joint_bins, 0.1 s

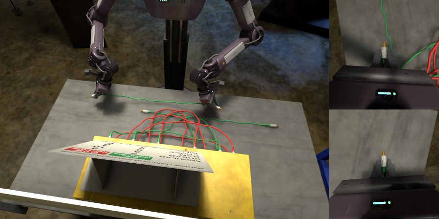R joints -3 39 -14 102 -56 -87 -33, 415 -380 75, 18 -53 -83, -95 -33 0, 16. L joints 5 37 -42 106 -2 -101 -61, 403 266 75, 15 55 -82, 97 -26 0, 16. Torso joints 869. Base. Camera 1021 102 956, -54 -9 -84, -15 99 -1

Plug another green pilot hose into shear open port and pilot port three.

133 129 113 133 129 125 130 1 116 137 141 134 124 141 116 1 128 128 128 128
